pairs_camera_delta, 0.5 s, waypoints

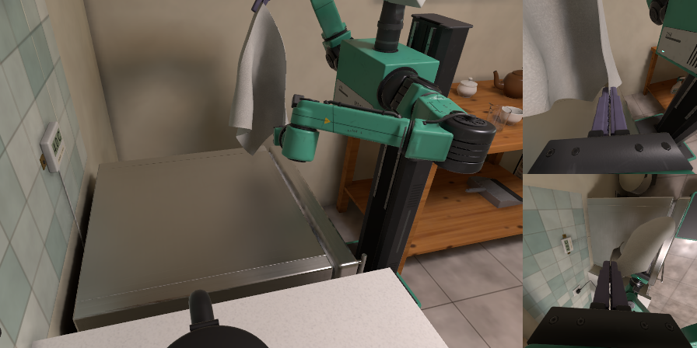R -7 -387 866, -45 86 22, 84 34 42, 2. L 59 -117 970, -8 -25 97, 100 -2 8, 2. Camera 598, 2 -83 -55

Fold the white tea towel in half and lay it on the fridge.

R: position x=-1 y=+9 z=+7 rotation rx=+1.5 ry=+0.5 rz=-0.7 grip=-2 | L: position x=+1 y=-2 z=-39 rotation rx=-7.6 ry=-1.2 rz=-1.2 grip=-2
